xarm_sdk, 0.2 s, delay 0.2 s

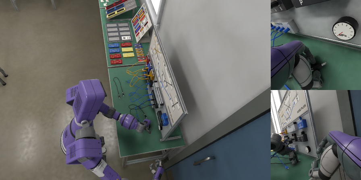R 475 -264 120, -10 86 -50, 80 37 47, 12, tips 18 28 106, 18 66 108, 6 43 74, -10 40 66. L 523 54 -2, 18 -13 -97, -57 -82 0, 12, tips 18 -27 106, 18 -66 108, 6 -43 74, -10 -40 66. Base. Camera 167 -446 1576, 17 50 -85, 98 -19 8
right.set_servo_cartesian([475.0, -264.4, 119.8, 137.0, -46.7, 148.9])
right.set_gripper_position(105)
right.move_thumb(17.6, 28.0, 106.1)
right.move_index(17.7, 66.2, 107.8)
right.move_middle(6.5, 43.3, 73.8)
right.move_ring(-10.0, 39.9, 66.1)
left.set_servo_cartesian([522.7, 54.3, -2.1, 179.8, -13.1, -34.9])
left.set_gripper_position(109)
left.move_thumb(17.5, -27.3, 106.3)
left.move_index(17.8, -66.0, 108.0)
left.move_middle(6.2, -43.4, 74.2)
left.move_ring(-9.9, -40.0, 65.9)
base.move(0.0, 0.0, 0.0)

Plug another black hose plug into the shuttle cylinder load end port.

right.set_servo_cartesian([475.0, -264.4, 119.6, 136.9, -46.7, 148.9])
right.set_gripper_position(106)
right.move_thumb(17.6, 27.9, 106.1)
right.move_middle(6.5, 43.2, 73.2)
right.move_ring(-10.0, 39.8, 65.5)
left.set_servo_cartesian([522.8, 54.5, -6.3, 179.8, -13.1, -34.9])
left.set_gripper_position(111)
left.move_thumb(17.5, -27.2, 106.3)
left.move_index(17.8, -66.1, 107.9)
left.move_middle(6.2, -43.4, 74.3)
left.move_ring(-9.9, -40.2, 65.4)
